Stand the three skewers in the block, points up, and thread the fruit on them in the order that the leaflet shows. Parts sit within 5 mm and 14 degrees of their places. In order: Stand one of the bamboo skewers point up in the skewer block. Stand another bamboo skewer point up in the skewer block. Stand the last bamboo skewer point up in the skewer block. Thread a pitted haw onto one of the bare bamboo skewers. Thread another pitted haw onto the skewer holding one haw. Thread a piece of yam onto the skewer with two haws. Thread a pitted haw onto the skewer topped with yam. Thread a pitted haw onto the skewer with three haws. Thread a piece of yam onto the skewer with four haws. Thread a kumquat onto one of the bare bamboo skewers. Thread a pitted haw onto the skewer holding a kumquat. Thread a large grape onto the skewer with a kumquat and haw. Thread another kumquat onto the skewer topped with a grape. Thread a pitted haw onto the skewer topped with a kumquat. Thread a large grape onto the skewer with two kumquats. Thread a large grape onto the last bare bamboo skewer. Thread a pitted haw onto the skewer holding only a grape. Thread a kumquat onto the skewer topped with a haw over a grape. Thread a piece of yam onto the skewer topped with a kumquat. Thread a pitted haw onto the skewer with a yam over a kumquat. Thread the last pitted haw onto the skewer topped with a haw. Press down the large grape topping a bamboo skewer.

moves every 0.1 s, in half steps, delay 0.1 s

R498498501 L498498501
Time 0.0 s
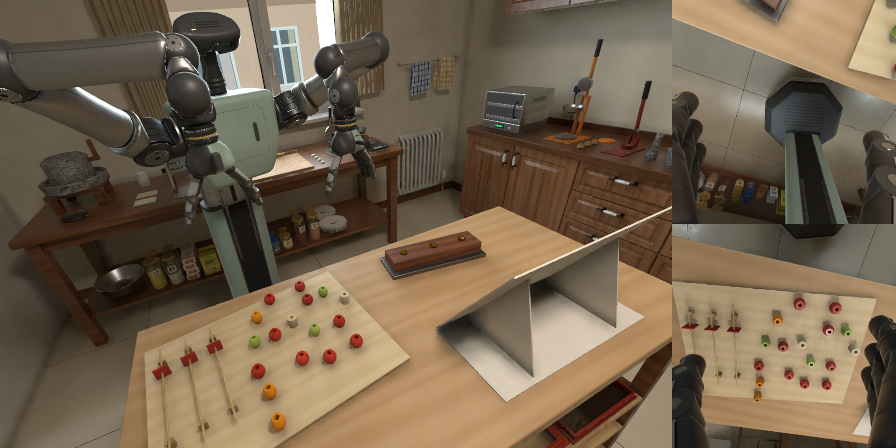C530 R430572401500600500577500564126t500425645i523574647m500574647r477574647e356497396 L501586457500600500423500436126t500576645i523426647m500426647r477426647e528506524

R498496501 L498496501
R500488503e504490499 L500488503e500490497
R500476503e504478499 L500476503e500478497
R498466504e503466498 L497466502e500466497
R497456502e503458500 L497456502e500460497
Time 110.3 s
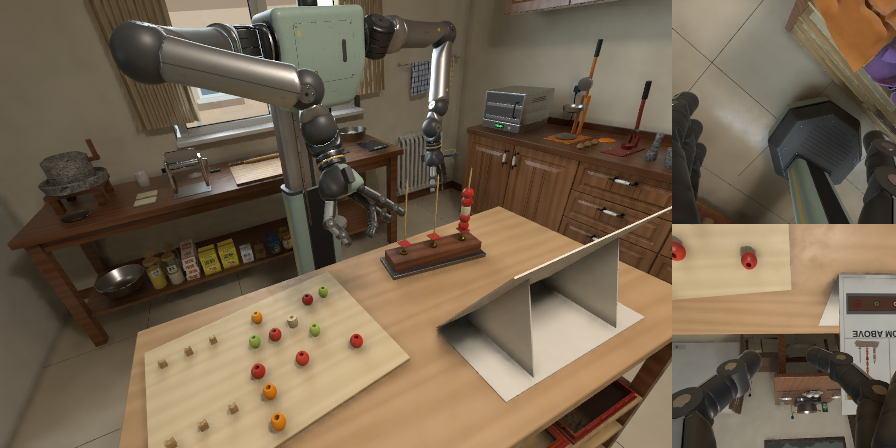C530 R496588377524584451589500546036t500472645i523598633m500526647r477603629e411497404 L594638552510599487454493411126t500576645i523426647m500426647r477426647e605502602

R425528431500518500500i500504496e449514516
R424532430500518500500e455516517
R424534430500516500500e460510513
R426532428499516498500
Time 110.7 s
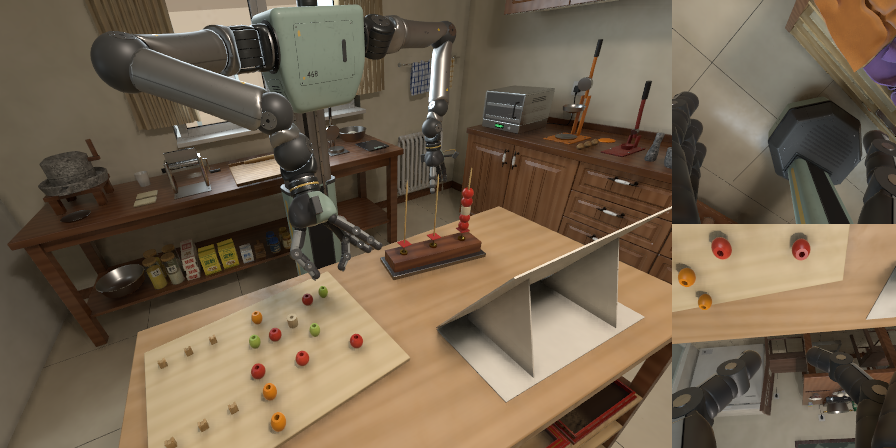C530 R482595363519584449594501535036t500472645i523598633m500526647r477603629e401499408 L594638552510599487454493411126t500576645i523426647m500426647r477426647e605502601

R424532430499518498500i500504496
R422534431500518500500
R424532432500516500500
R424532432500518500500e497508502
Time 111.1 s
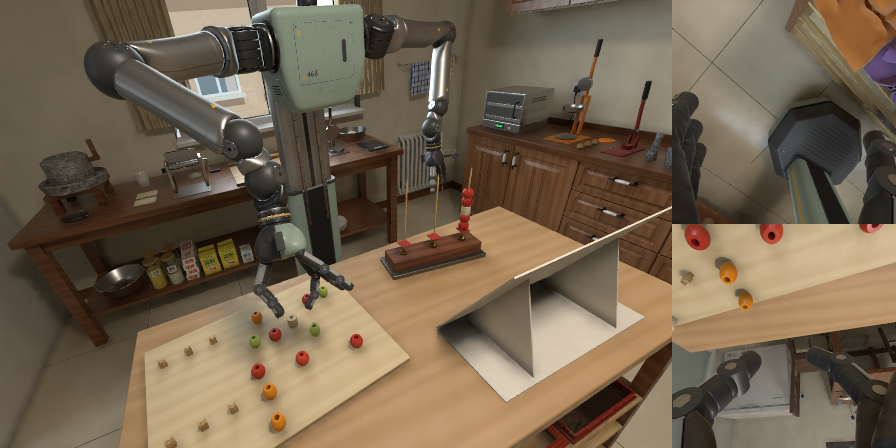C530 R466602348512584447597500523036t500472645i523598633m500526647r477603629e396502410 L594638552510599487454493411126t500576645i523426647m500426647r477426647e605502601

R424534432500518500500i500504496
R429532433497516500500
R426536436497516500500
R423538435500518500500
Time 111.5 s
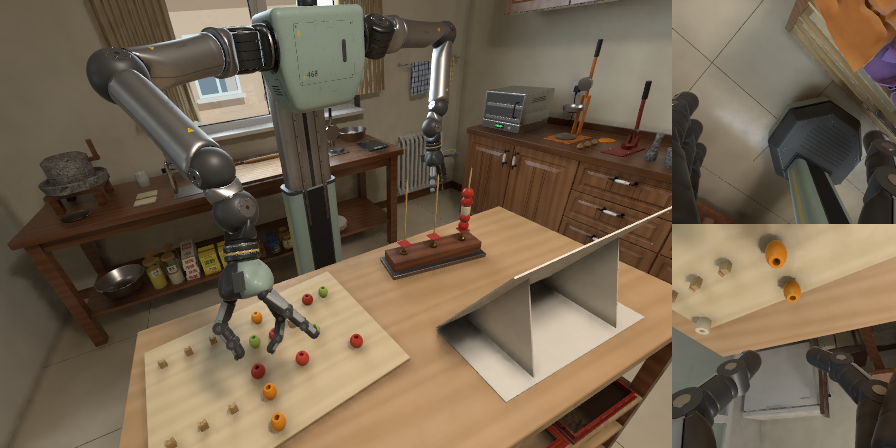C530 R447611331504584446600500508036t500472645i523598633m500526647r477603629e396506410 L594638552510599487454493411126t500576645i523426647m500426647r477426647e605502601

R426538436500516500500i500504496
R428540434500514500500e534526489
R426542436500510500500e540528490
R427542437497508500500
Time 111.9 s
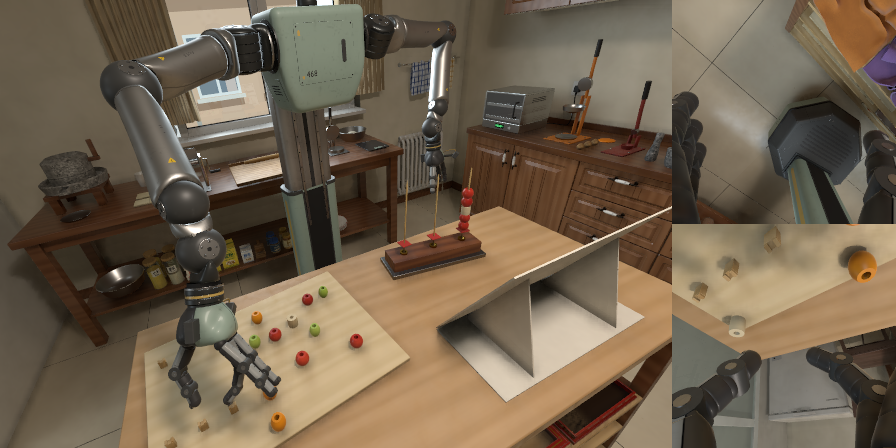C530 R434619318499584446600500499036t500472645i523597634m500526647r477603629e403511408 L594638552510599487454493411126t500576645i523426647m500426647r477426647e605502601

R430542445
R438538454i500504496
R456528468
R474516482500500500500
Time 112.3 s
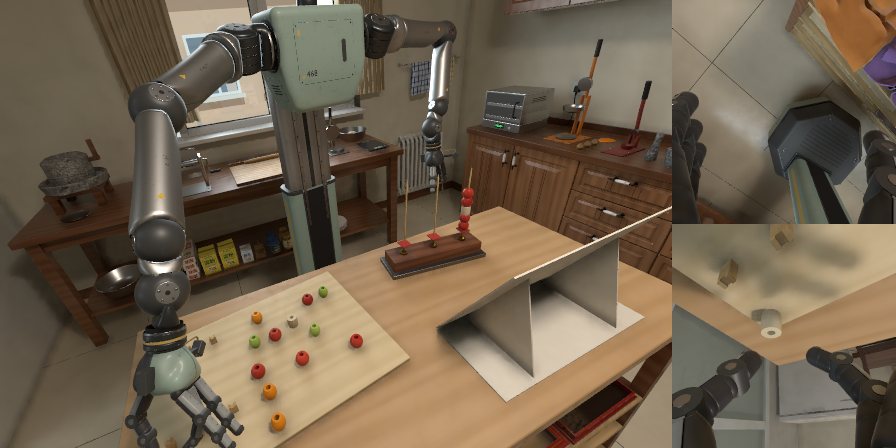C530 R420628307499584446600500498036t500472645i523597634m500526647r477603629e412522408 L594638552510599487454493411126t500576645i523426647m500426647r477426647e605502601

R488506494
Ri500504497
hold
hold
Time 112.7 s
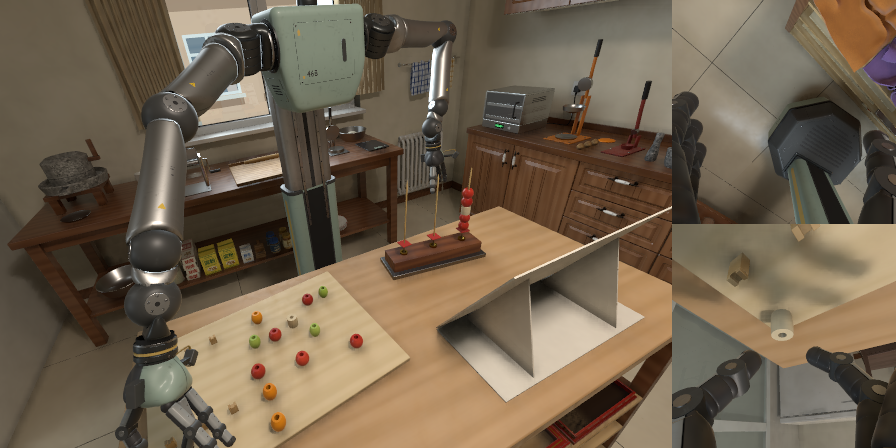C530 R419629306498584446600500497036t500472645i523599633m500526647r477603629e414525408 L594638552510599487454493411126t500576645i523426647m500426647r477426647e605502601

Ri500504496
hold
Ri500504497
R501498502i500502498
Ri500504496
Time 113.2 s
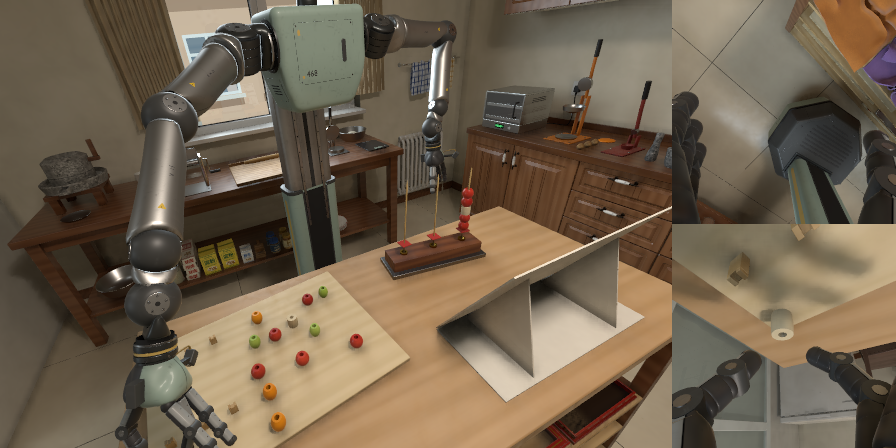C530 R419629306498584446600500497036t500472645i523601631m500526647r477603629e414525408 L594638552510599487454493411126t500576645i523426647m500426647r477426647e605502601

Ri500502498
hold
hold
L500502503
R500496503e498500497 L500506503e500508500
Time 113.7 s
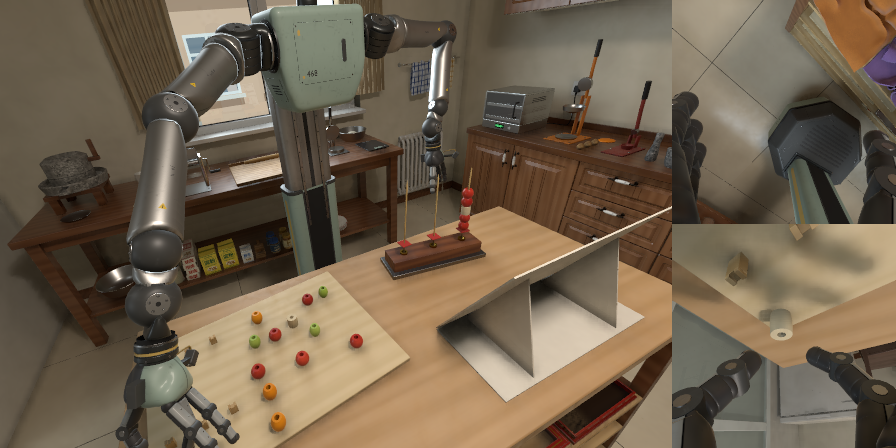C530 R419629306498584446600500497036t500472645i523603629m500526647r477603629e414525408 L594638552510599487454493411126t500576645i523426647m500426647r477426647e605502601

Re489498496 L498514501e500518500
Re485502496 L498522501e500526500
R497496502e483504498 L498530504e500530500
R498496501e483506498 L500532500e502534499
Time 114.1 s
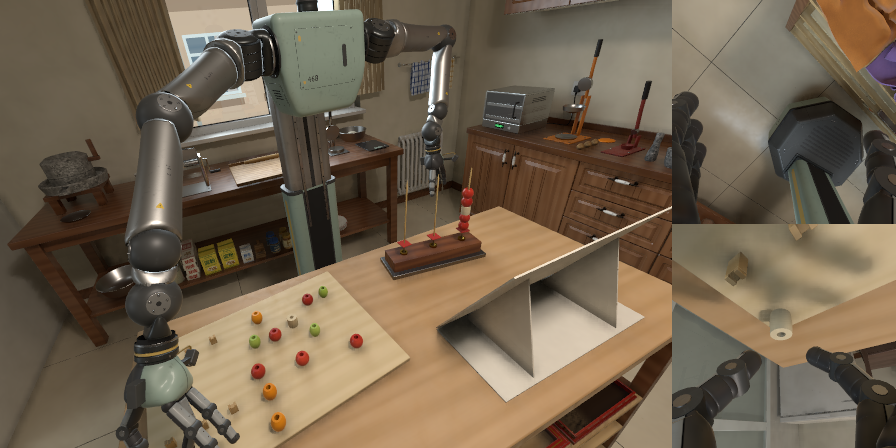C530 R420629306498584446600500497036t500472645i523603629m500526647r477603629e411525408 L594643552510599487454493411126t500576645i523426647m500426647r477426647e605507601

Re482508499 L498536501e502538499
Re482510499 L498538504e500540500
Re483512500 L501536502e500538500
R500498503e486512501 L500534503e500536500
